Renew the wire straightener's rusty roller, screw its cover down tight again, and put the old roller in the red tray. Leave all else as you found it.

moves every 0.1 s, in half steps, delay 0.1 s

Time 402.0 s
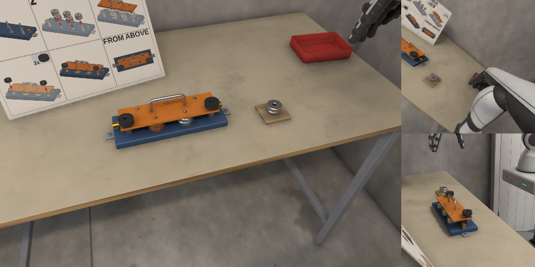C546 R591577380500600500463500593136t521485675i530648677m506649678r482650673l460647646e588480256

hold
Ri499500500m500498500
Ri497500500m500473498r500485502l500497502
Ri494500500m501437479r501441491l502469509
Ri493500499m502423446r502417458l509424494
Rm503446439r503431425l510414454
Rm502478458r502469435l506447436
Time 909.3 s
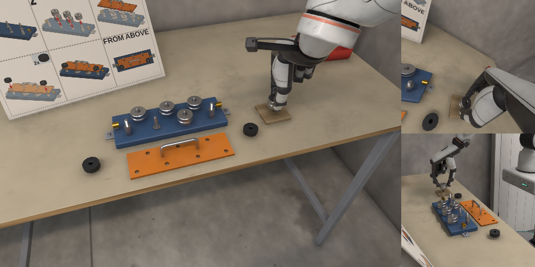C546 R544611389500600500507500600017t522540676i521593678m509564589r486560580l469559572e581482283

R491444496500494500500
R469446491500490500500
R445454487500490500500
R428472484500488498500
R422488479498488500500
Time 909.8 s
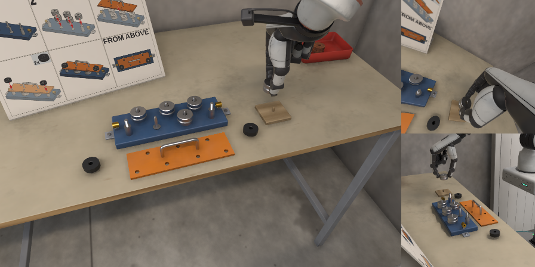C546 R539599387500600501502499600017t522540676i521593678m509564589r486560579l469559572e583481276

R418498478498488500500
R416498478500488500500
R414498479500488502500
R419498482499488502500
R419500482499488502500
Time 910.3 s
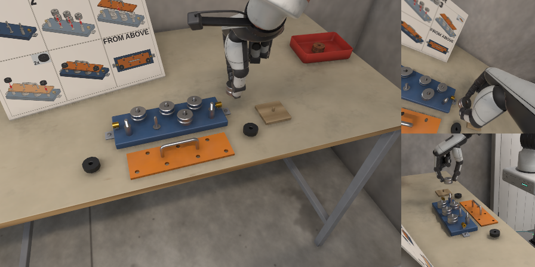C546 R515597382501600501490499599017t522540676i521593678m509564589r486560579l469559572e578482279

R420500479499488502500
R418498478500488502500
R416494478500488502500
R420496479500488502500
R423496481500488502500
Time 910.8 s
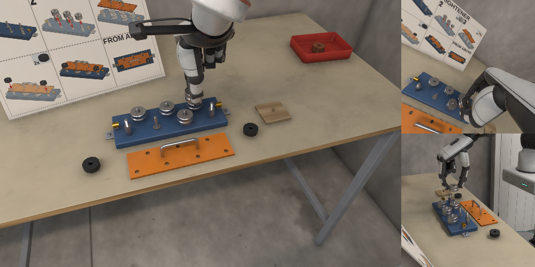C546 R494597377501600500480500598017t522540676i521593678m509564589r486560579l469559572e569484283

R433498482499490502500
R447498485499492502500
R462506489
R474514494
R486522495
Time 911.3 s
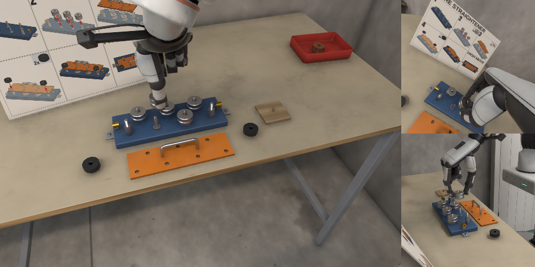C546 R474598372501600500471500596017t522540676i521593678m509564589r486560579l469559572e561487286

R495520497
R501518498
R504514499
R504510499500500502500
R502506500t500510498i502489497r500501500
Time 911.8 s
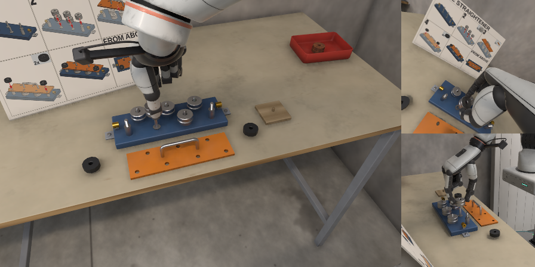C546 R472604372501600500471500596017t522540676i521593678m509564589r486560579l469559572e558489288

R502502500
hold
hold
hold
R504498499
hold
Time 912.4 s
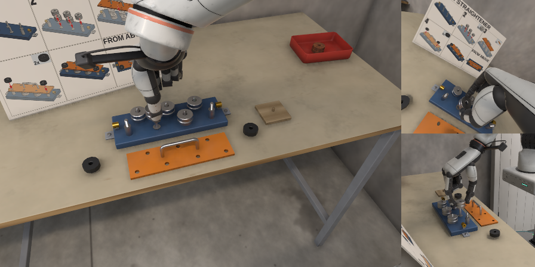C546 R472605372500600500471500596018t521540676i522593678m509564589r486561580l469559572e558489288

R504500501
R502500501
R502502500
R502502500
R502504500
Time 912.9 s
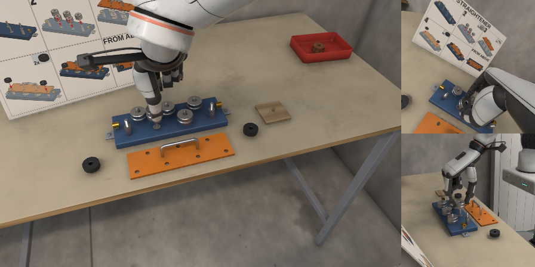C546 R472606372500600500471500596018t521540676i522593678m509564589r486561580l469559572e557490288

R502504500
R503502497
R503502497
R502504500
R502506500
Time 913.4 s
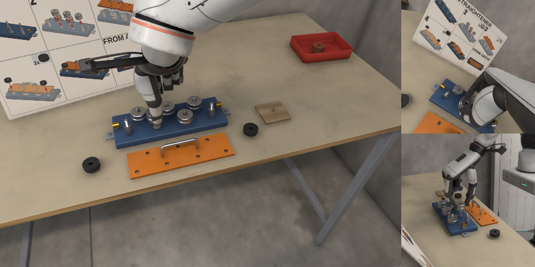C546 R472608372500600500471500596018t521540676i522593678m509564589r486561580l469559572e557490289

R502508500
R504508499
R502508500
R502508500
R502508500
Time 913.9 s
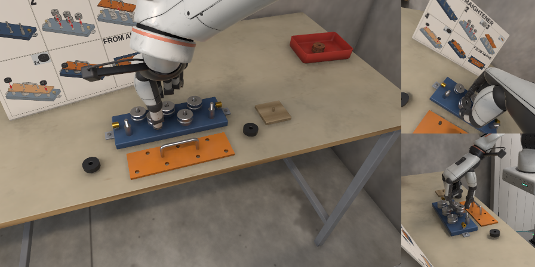C546 R472611372500600500471500596018t521540676i522593678m509564589r486561580l469559572e556491290

R502508500
R502506500
R504502499
R504500499
R504500499
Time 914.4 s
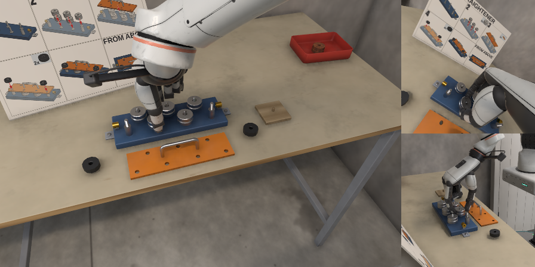C546 R472613372500600500471500596018t521540676i522593678m509564589r486561580l469559572e555491290

R503502497
hold
R501500498
R502500500
R502500500
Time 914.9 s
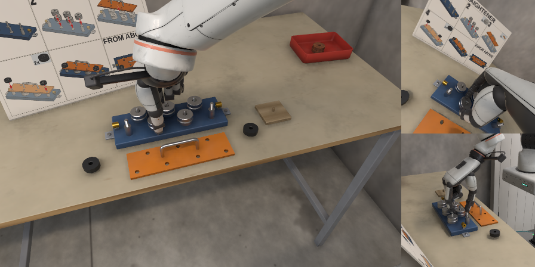C546 R472615372500600500471500596018t521540676i522593678m509564589r486561580l469559572e554492291

R502500500
R502502500t501512497
hold
R504502499
R502496500
R502496500
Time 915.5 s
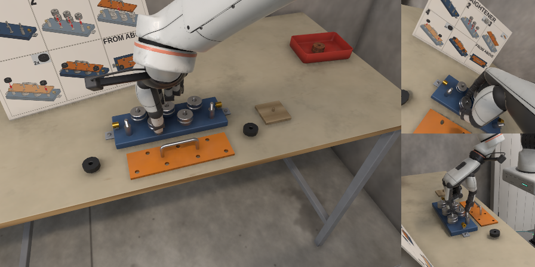C546 R472615372500600500471500596017t521540676i522593678m509564589r486561580l469559572e554492291

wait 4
R503498497t500505499i500495499
Rt499500500i500499500
Rt500499500i500501500
Rt500498500i500501500
Rt500498500i500502500
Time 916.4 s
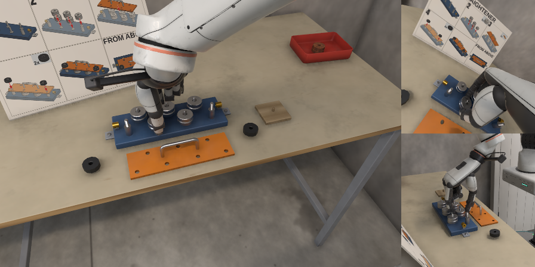C546 R472615372500600500471500596019t521539676i522594678m509564589r486561580l469559572e554492291

R502498500t500497500i500502500
Rt500495500i500505500m500498506r500500504l501498505
Ri500504500m500497510r500499506l500498505
Rm500498512r500495507l501497508
Rm500500509r500498507l500499505
Rm500500503r500501505l500501504
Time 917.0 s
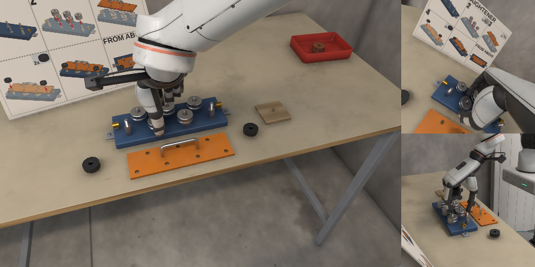C546 R472615372500600500471500596026t521533676i522600678m509561598r486559586l469557578e554492291

Rm500500503r500501505l501500502
Rt500499500m500500503l501500502
hold
Rr500499501l500499502
R502494500r500499501
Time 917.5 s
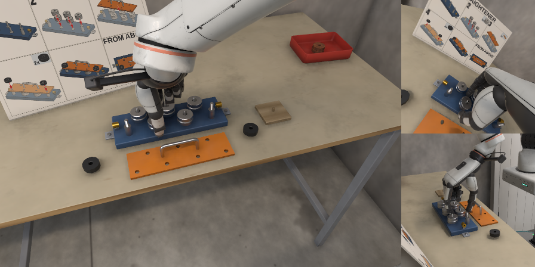C546 R472615372500600500471500596027t521533676i522601678m509561605r486558593l470557583e554492291

R502484500
R502474500l501500501
R502468500
R504462499
R507454494
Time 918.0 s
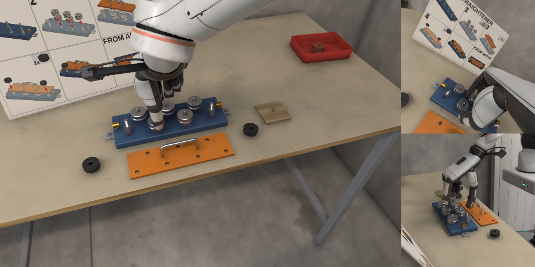C546 R472610372500600500471500596028t521532676i522601678m509562605r486557594l470556585e556491290

R513452486
R520462474
R528472466
R533486460
R535496460
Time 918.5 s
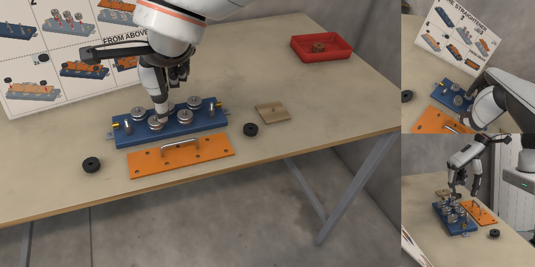C546 R477600366500600500471499596028t521532676i522601678m509562605r486557594l470556585e563486283

R536500462
R532500465
R526500471
R523498476
R520498480
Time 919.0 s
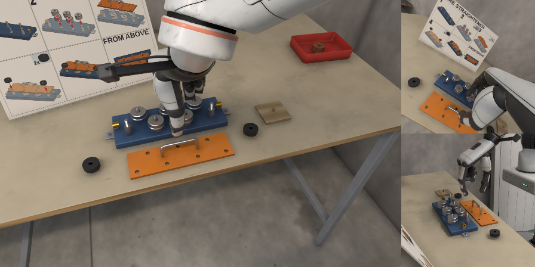C546 R484600357499600501471499596028t521532676i522601678m509562605r486557594l470556585e571483277

R515498486500500500500
R507498494
hold
hold
R502498500
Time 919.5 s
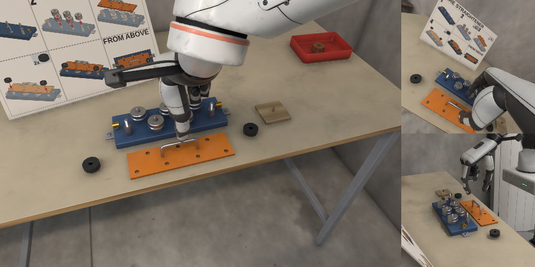C546 R486600355499600501471499596028t521532676i522601678m509562605r486557594l470556585e574482275

Rt500498501i500502501m499500502
Rt500489502i501513502m499501516
Rt500472502i502529502m498513544
Rt501465500i506538499m498554565
Rt501466497i507528498m498581552
Rt501478496i506516497m502570524
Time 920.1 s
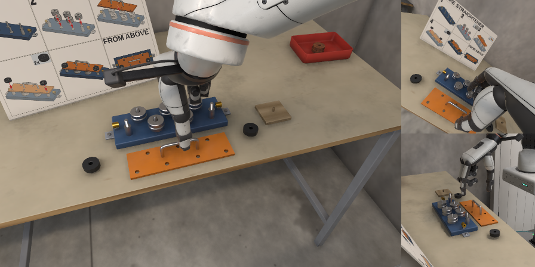C546 R486600355500600501471499596077t521506679i524631681m507577654r486557594l470556585e574482275

Ri506507498
Rt500496499m502512499
hold
hold
hold
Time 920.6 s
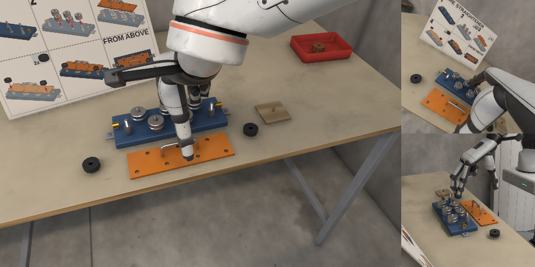C546 R486600355500600501471499596136t522484675i533646678m509648678r486557594l470556585e574482275

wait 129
Rt500504501i500501500m500498500
R502502500t500511501i500495500m500493500
R502508500t500515501i500489500m500488500
R504510499t500513501i501489500m500487501
R504510501t499512500i501489500m500487501
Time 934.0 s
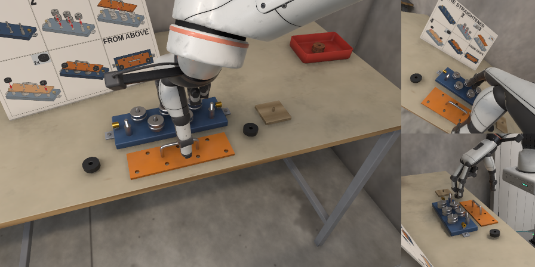C546 R486601355500600500471499596119t522498677i533637678m509639677r486557594l470556585e573482275

R502508501t499512500i500489500m500488500
R502508500t500511500i500489500m500489500
R502508500t500511500i500489500m500488500
R502510500t500510500i500489500m500488500
R502510500t500509500i500489500m500488500
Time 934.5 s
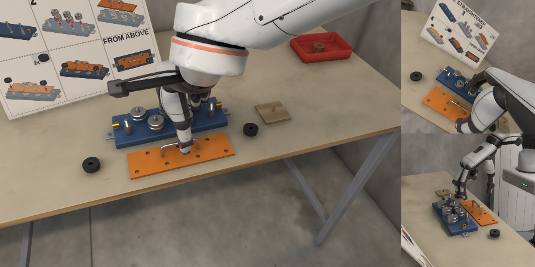C546 R487604355500600500471499596083t521515677i534619678m509620678r486557594l470556585e572482276

R502510500t500509500i500488500m500488500
R502510500t500509500i500488500m500488500
R502510501t500509500i500487500m500488500
R502510501t500510500i500487500m500487500
R502508501t500510500i500487500m500487500
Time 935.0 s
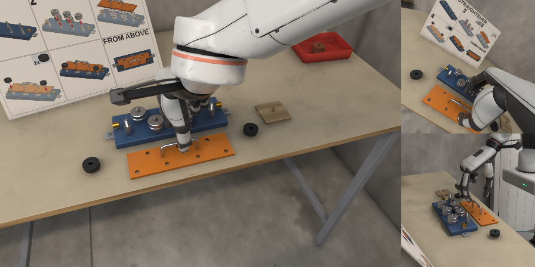C546 R487608355500600500471500596050t521529677i534600678m508600678r486557594l470556585e570483277

R502508500t500511500i500494500m500494500
R504510499t500502500
R504510499t501507498i499495498m500495498r500500499l500500499
R502508500t500502500i500498500m500498500r499500500l500499500
R500508500t500505499i500497499m500498499l500500499
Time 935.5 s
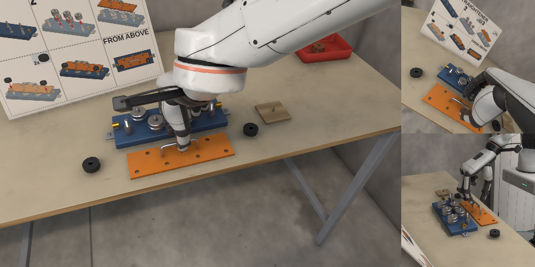C546 R487610355500600500471500596027t522541676i533588677m508589677r486557593l470556584e569484278

R502510500500498500500t501514497i499494499m500495498r500501497l500501497
R502510500t499500500i500501500m501500500r501500500l501500500
R502508501t500506498i500497499m500497499r500500499l501500499
R502508500t499494502i501504501m500503502r500500502l500500502
R504508499l500500501
